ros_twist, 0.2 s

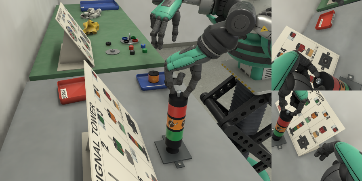R 406 70 267, 0 0 -100, 78 63 0, 75, tips 15 2 125, 24 92 126, 6 92 125, -10 40 66, -21 39 59. L 432 300 217, 0 1 -100, -81 59 1, 10, tips 15 -29 124, 15 -65 125, 6 -43 70, -10 -41 62, -22 -40 55. Base. Camera 614 761 518, -12 -84 -53, -99 15 -1

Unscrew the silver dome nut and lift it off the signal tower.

right_twist: {linear: {x: 0.000, y: 0.000, z: 0.000}, angular: {x: 0.00, y: 0.00, z: 0.00}}
right_gripper: {position: 0.075}
right_thumb: {thumb_x: 0.000, thumb_y: 0.000, thumb_z: 0.000}
right_index: {index_x: 0.000, index_y: 0.000, index_z: 0.000}
right_middle: {middle_x: 0.000, middle_y: 0.000, middle_z: 0.000}
right_ring: {ring_x: 0.000, ring_y: 0.000, ring_z: 0.000}
right_little: {little_x: 0.000, little_y: 0.000, little_z: 0.000}
left_twist: {linear: {x: -0.002, y: -0.004, z: 0.002}, angular: {x: 0.00, y: 0.02, z: -2.04}}
left_gripper: {position: 0.010}
left_thumb: {thumb_x: 0.000, thumb_y: 0.000, thumb_z: 0.000}
left_index: {index_x: 0.000, index_y: 0.000, index_z: 0.000}
left_middle: {middle_x: 0.002, middle_y: 0.001, middle_z: 0.008}
left_ring: {ring_x: 0.000, ring_y: 0.002, ring_z: 0.009}
left_little: {little_x: 0.003, little_y: -0.004, little_z: 0.005}
cmd_vel: {linear: {x: 0.000, y: 0.000}, angular: {z: 0.00}}
